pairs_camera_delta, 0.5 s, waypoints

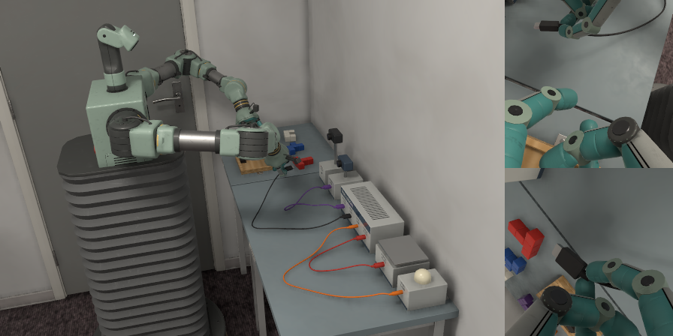R 117 5 2028, 30 48 83, -81 58 -4, 14, tips 0 28 101, 9 1 144, -8 1 144. L 16 -90 2089, 34 92 -18, -52 2 -85, 31, tips 0 -29 102, 18 -10 147, -18 -11 146. Base. Camera 1033, -7 -89 -46

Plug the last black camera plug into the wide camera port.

R: position x=+83 y=+13 z=+43 rotation rx=-18.1 ry=+21.7 rz=+2.7 grip=-3 thumb thumb_x=+0 thumb_y=+0 thumb_z=+0 index index_x=-15 index_y=-3 index_z=-8 middle middle_x=+14 middle_y=-3 middle_z=-7 | L: position x=-34 y=-94 z=+102 rotation rx=-2.5 ry=-42.2 rz=+6.5 grip=+1 thumb thumb_x=+0 thumb_y=+0 thumb_z=-1 index index_x=+0 index_y=+1 index_z=+0 middle middle_x=+0 middle_y=+1 middle_z=+0 | base forward=+0 left=+0 turn_left=+0.0
